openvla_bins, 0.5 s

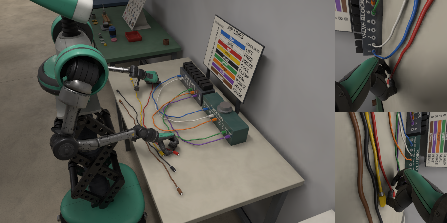R 31 202 1347, 55 82 16, 55 -50 67, 7, tips 17 31 106, 18 62 107, 6 43 74, -10 40 66, -22 39 60. L -97 -194 1863, 4 19 98, -100 -1 4, 8, tips 17 -30 106, 18 -64 107, 7 -44 74, -10 -40 66, -21 -39 59. Base. Camera 982, 0 -79 -61

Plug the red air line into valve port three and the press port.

129 128 124 128 128 128 15 128 129 129 128 126 128 128 128 128 128 128 128 128 128 128 127 127 128 128 128 128 4 128 123 128 129 131 128 128 128 128 128 128 128 128 128 128 128 128 128
